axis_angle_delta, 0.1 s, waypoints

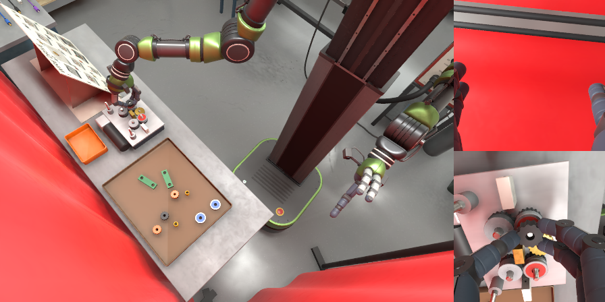R 450 -572 942, -1 2 -100, -99 12 1, 17, tips 0 -18 145, 12 17 147, -12 15 146. L 360 214 1216, 100 0 7, 7 0 -100, 126, tips 0 75 145, 12 -74 147, -12 -74 147. Base. Camera 715 82 1857, -36 -24 -90, -66 74 7

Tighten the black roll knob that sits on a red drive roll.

right position: 0.1 0.0 0.1; rotation: -0.05 -0.01 -1.00 26.5; gripper: 0.3; thumb: 0.0 1.5 -0.6; index: 0.0 -1.2 -0.5; middle: 0.0 -1.0 -0.4
left position: 0.0 0.0 0.0; rotation: -0.04 0.95 -0.31 0.5; index: 0.0 0.0 0.0; middle: 0.0 0.0 0.0
base: 0.0 0.0 0.0
